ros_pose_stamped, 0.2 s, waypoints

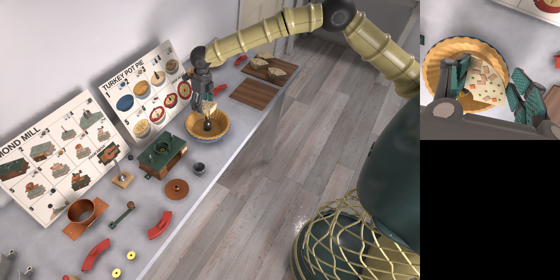R 881 120 963, 0 0 -100, 1 -100 0, 71. Base. Camera 314 902 1822, 37 -55 -75, -83 -56 0
pose: {position: {x: 0.8812, y: 0.1196, z: 0.9626}, orientation: {x: -1.000, y: -0.003, z: -0.001, w: 0.001}}
gripper: {position: 0.0708}
base: {forward: 0.0000, left: 0.0000, turn_left: 0.000}

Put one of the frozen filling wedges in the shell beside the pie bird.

pose: {position: {x: 0.8808, y: 0.1203, z: 0.9559}, orientation: {x: -1.000, y: -0.003, z: -0.001, w: 0.001}}
gripper: {position: 0.0655}
